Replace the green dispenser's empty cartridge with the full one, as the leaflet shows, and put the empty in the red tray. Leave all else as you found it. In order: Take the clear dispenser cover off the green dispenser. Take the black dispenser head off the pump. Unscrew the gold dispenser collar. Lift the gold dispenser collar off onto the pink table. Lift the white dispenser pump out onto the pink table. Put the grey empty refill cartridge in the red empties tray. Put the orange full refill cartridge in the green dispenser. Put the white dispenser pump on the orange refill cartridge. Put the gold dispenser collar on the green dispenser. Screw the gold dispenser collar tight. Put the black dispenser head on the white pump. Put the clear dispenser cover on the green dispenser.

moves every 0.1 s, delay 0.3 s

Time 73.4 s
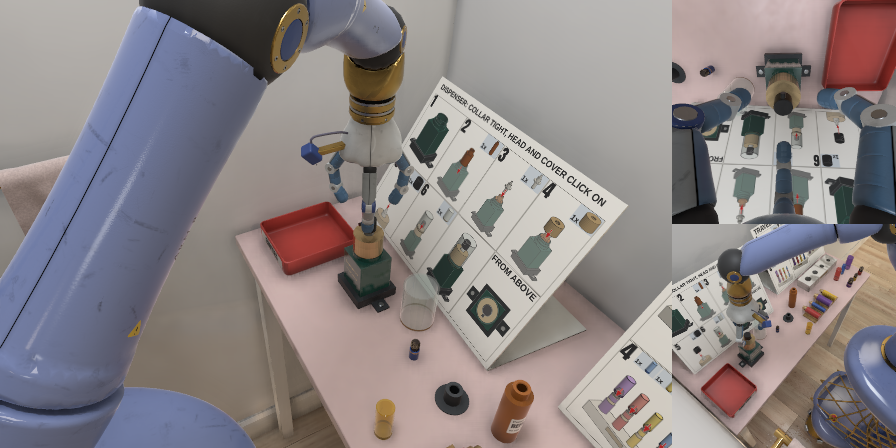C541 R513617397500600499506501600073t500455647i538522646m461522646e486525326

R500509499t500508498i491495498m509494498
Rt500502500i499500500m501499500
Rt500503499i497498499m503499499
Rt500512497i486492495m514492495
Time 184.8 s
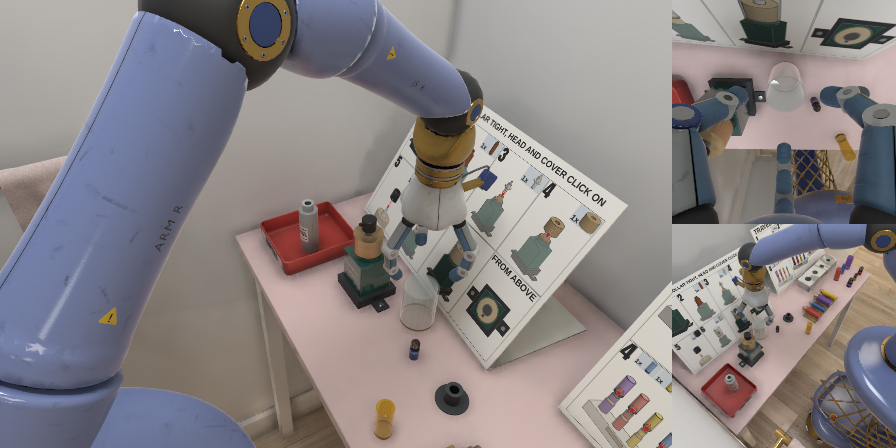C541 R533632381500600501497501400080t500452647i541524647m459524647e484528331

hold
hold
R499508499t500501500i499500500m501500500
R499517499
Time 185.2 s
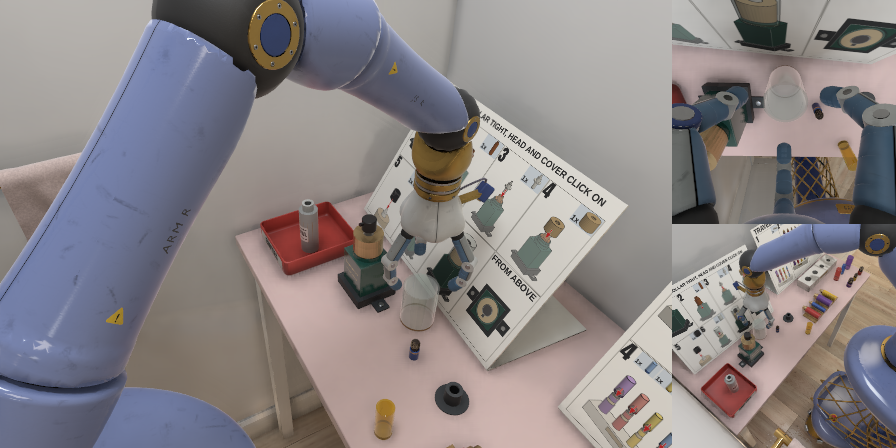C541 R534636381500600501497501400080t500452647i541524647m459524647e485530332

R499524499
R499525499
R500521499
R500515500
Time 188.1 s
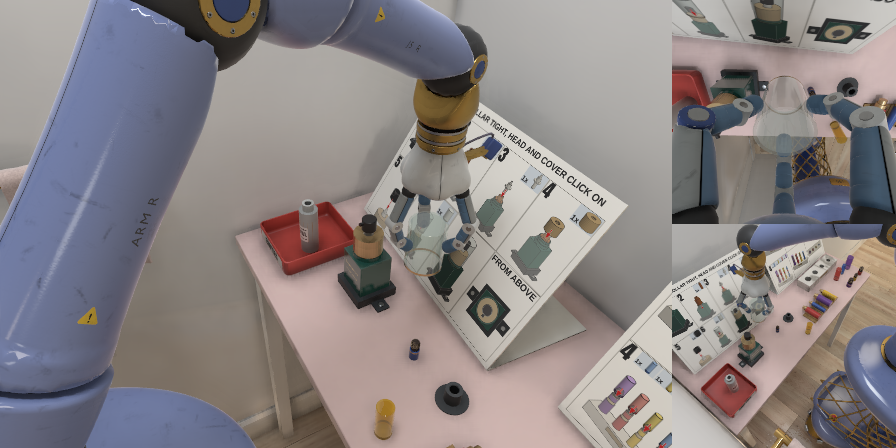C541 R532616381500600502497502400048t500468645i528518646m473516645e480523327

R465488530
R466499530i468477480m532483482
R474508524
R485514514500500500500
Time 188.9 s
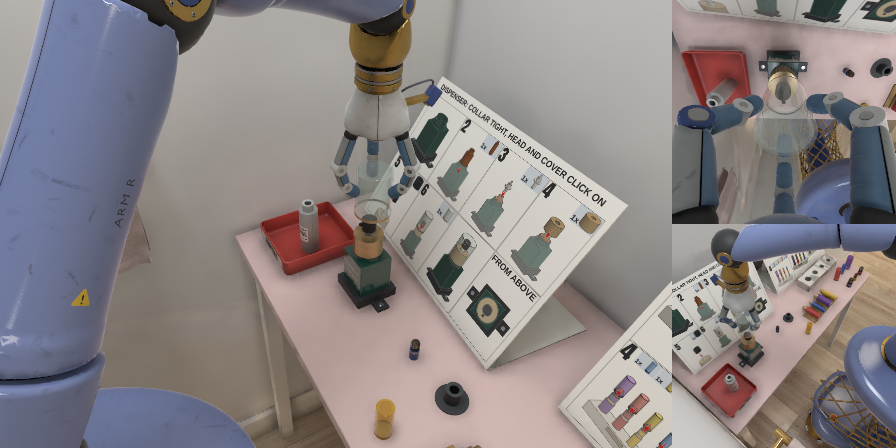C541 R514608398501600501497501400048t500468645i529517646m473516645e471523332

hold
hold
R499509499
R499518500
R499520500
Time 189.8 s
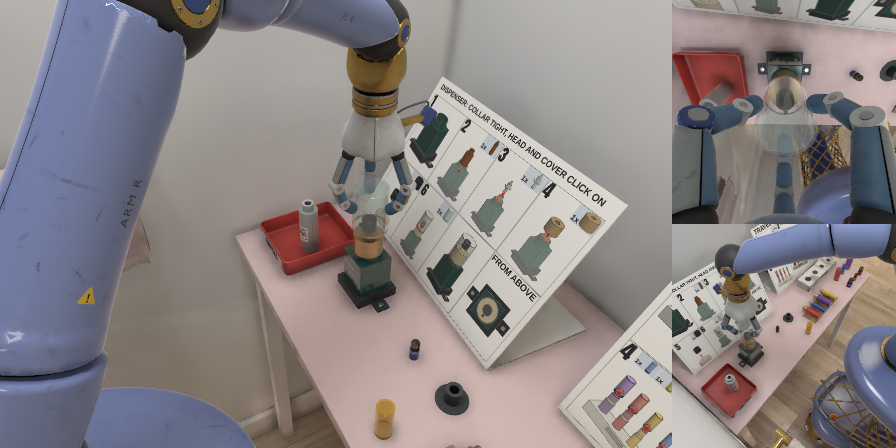C541 R514616398500600501497501400048t500468645i529517646m473516645e472525334

R500518500
R500515500
R500510500
R499508500i468476480m531482483
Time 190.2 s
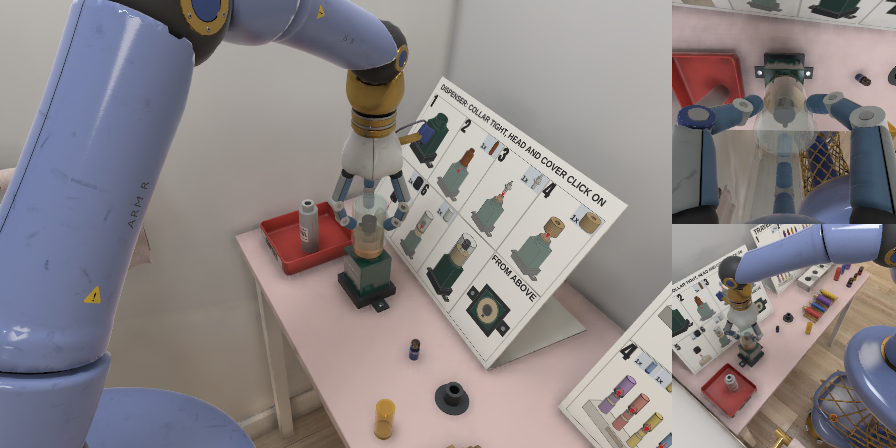C541 R513624397500600501497501400048t500468645i529517646m473516645e473527336

R500508500
R500506500
hold
hold
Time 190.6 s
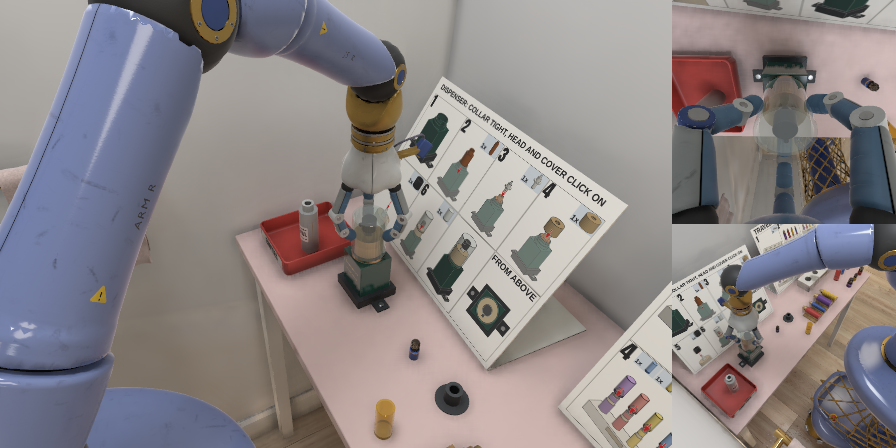C541 R513628397500600501497501400048t500468645i529517646m473516645e473528337

R500503500
R500501500
R501499500
R501497500
hold
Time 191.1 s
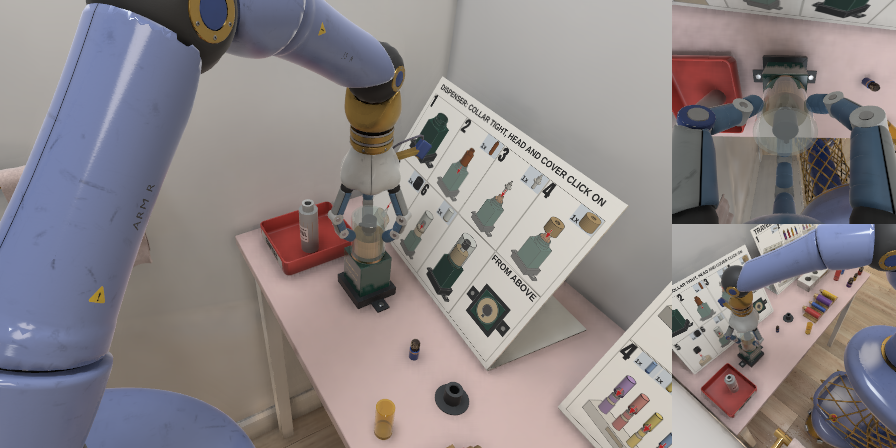C541 R513628397501600501497501400048t500468645i529517646m473516645e473528337

hold
Rt500521492i474482487m524486488
Rt500507498i491493497m509495497
Rt500499500i501500500m499500500
Rt500499500i501500500m499501500
Rt500499500i501501500m499501500
Rt500498500i502501500m499501500
Rt500494500i505502500m495503500
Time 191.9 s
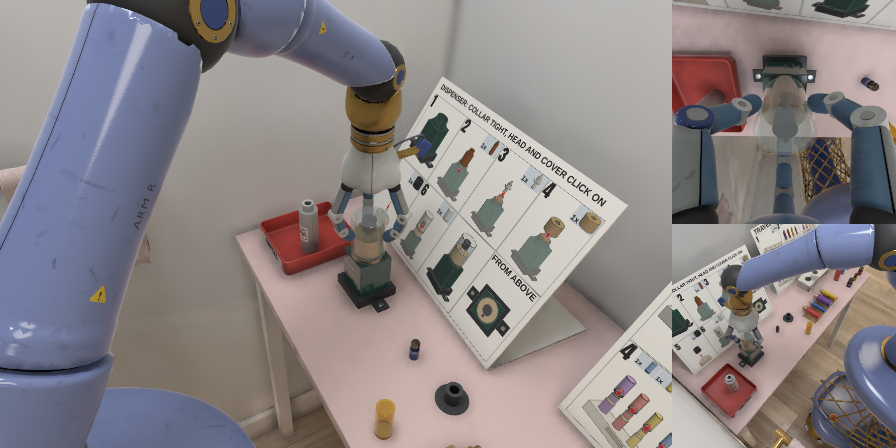C541 R513628397500600501497501400053t500466646i530518646m471517646e473528337

Rt500488500i510505500m489506500
Rt500484500i514507500m485508500
Rt500482500i516509500m483509500
hold
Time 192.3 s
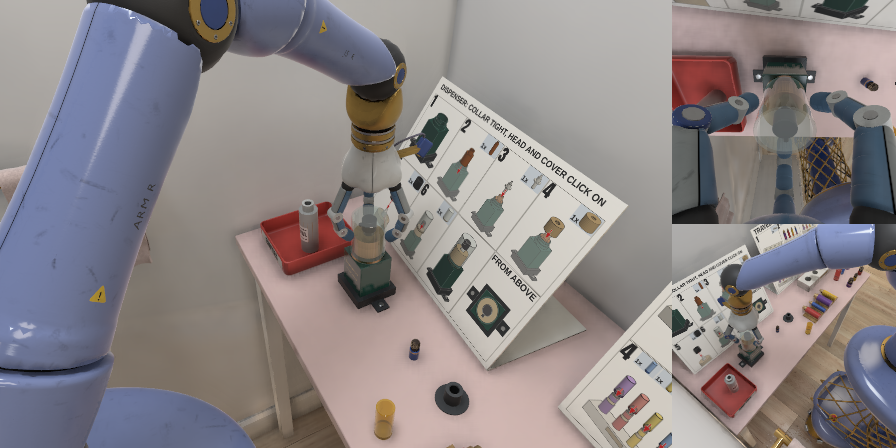C541 R514627397500600501497501400059t500462646i533519646m468519646e473528337

hold
hold
hold
R500498500
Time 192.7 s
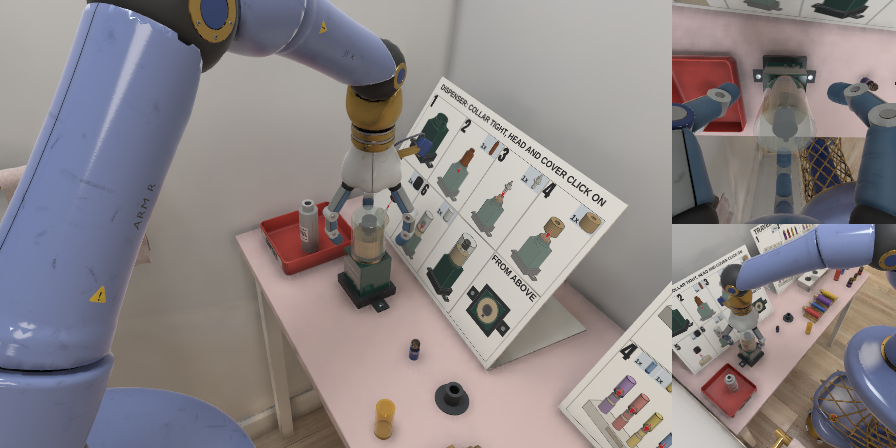C541 R513627397500600501497501400097t500443646i549528646m451528646e473528337

R500492500
R500483499
R499471499
R498463498
R495461492
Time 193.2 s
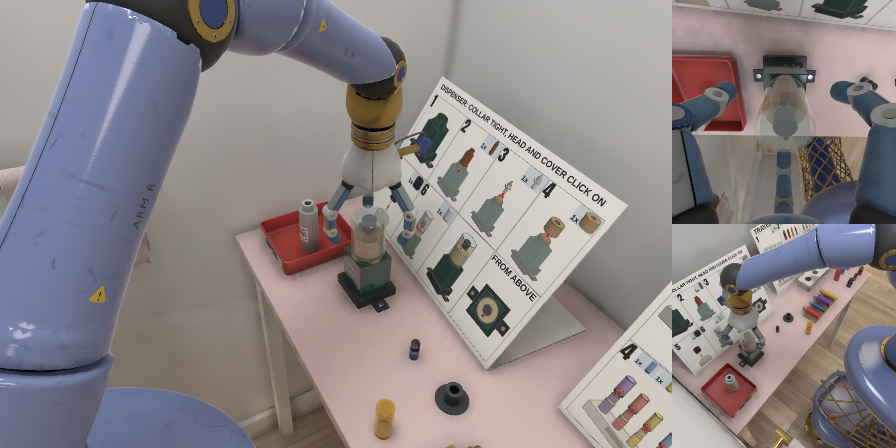C541 R513625397500600501497501400100t500442646i550529646m450529646e473527336

R490464485
R485467479
R482471477
R485478480
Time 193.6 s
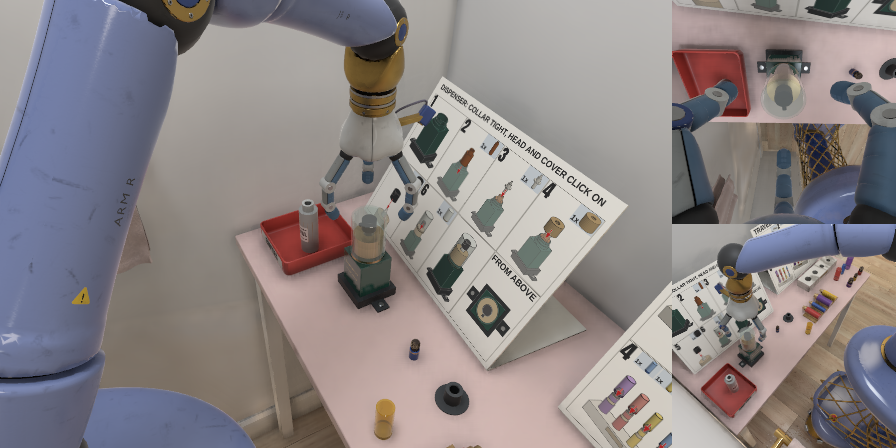C541 R513612396501600501497502400100t500442646i550529646m450529646e470522332

R489485484
R494492492
R498497497
hold
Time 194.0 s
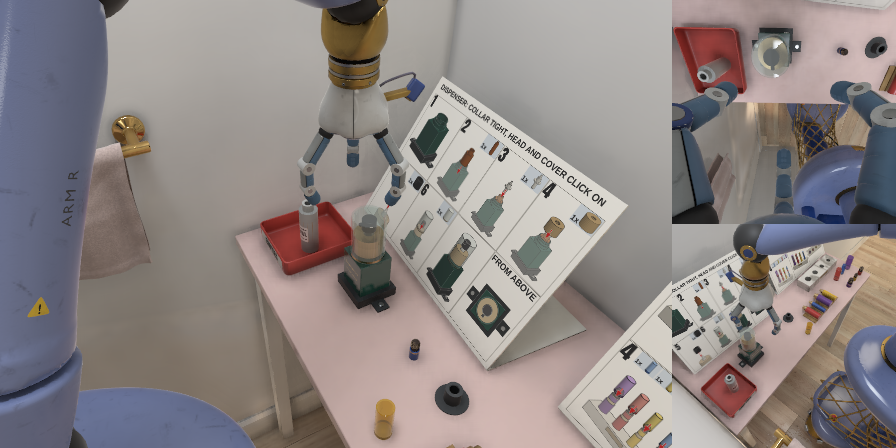C541 R506600387501600502497502400100t500442646i550529646m450529646e464513321

hold
hold
hold
hold
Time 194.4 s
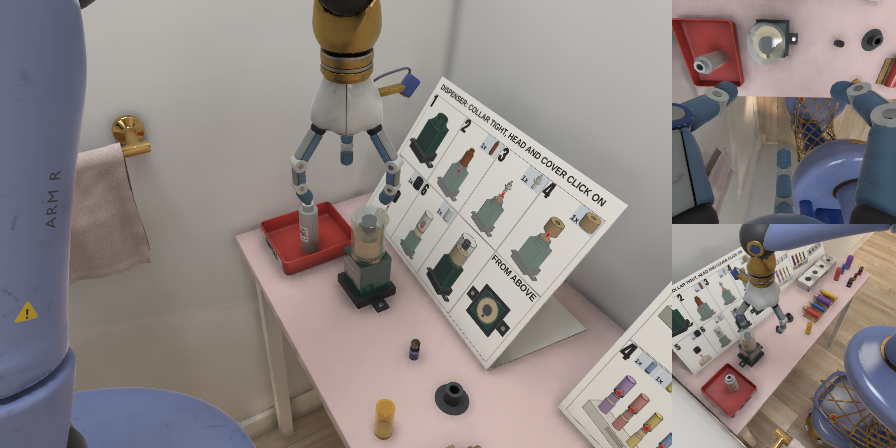C541 R504598385500600501497501400100t500442646i550529646m450529646e463512319

hold
hold
hold
R500500500
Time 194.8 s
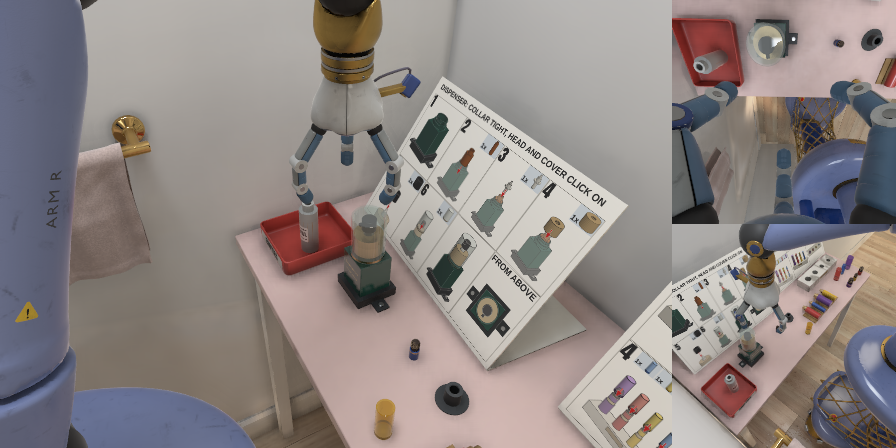C541 R505598385500600501497501400100t500442646i550529646m450529646e463512319

hold
hold
hold
hold
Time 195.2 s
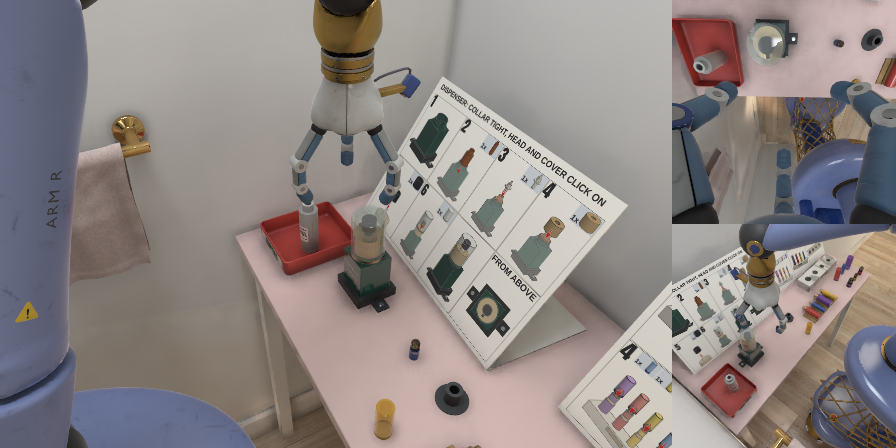C541 R505598385500600501497501400100t500442646i550529646m450529646e463512319

done
